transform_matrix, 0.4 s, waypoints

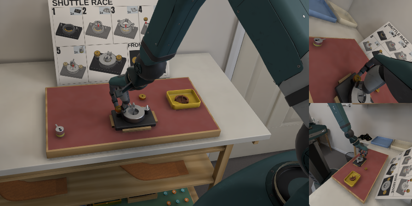R 614 42 77, 0 -1 -100, 100 6 0, 6, tips 9 33 123, 16 62 124, 7 45 62. Base. Camera -46 398 689, 63 -47 -62, -53 -84 9
matrix: -0.058 0.998 -0.002 0.614 0.998 0.058 -0.006 0.042 -0.006 -0.003 -1.000 0.077; gripper: 0.006; thumb: 0.009 0.033 0.123; index: 0.016 0.062 0.124; middle: 0.007 0.045 0.062
base: 0.000 0.000 0.000

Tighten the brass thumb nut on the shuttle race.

matrix: -0.052 0.999 0.002 0.614 0.999 0.052 -0.006 0.043 -0.006 0.002 -1.000 0.077; gripper: 0.000; thumb: 0.021 0.063 0.110; index: 0.020 0.035 0.112
